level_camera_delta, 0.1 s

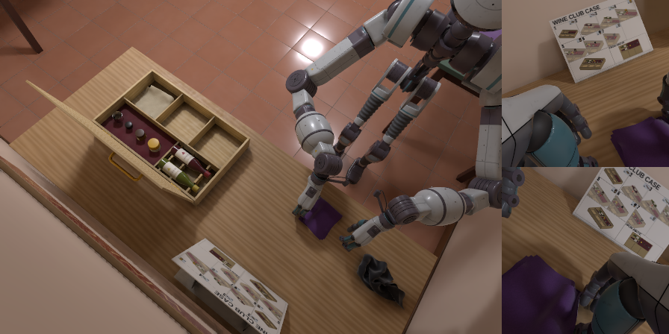R 339 1348 407, 1 100 0, -60 0 -80, 29, tips 21 34 154, 30 82 155, 6 83 155. L 495 1286 276, -21 97 13, 63 4 77, 30, tips 22 -33 153, 30 -83 155, 6 -83 155. Base. Camera 2197, 7 91 40, 100 -8 0

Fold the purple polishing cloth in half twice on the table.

R500500500500500500501t500500500i500500500m500499500 L483503498498505504500t500500500m500500500 B500500500
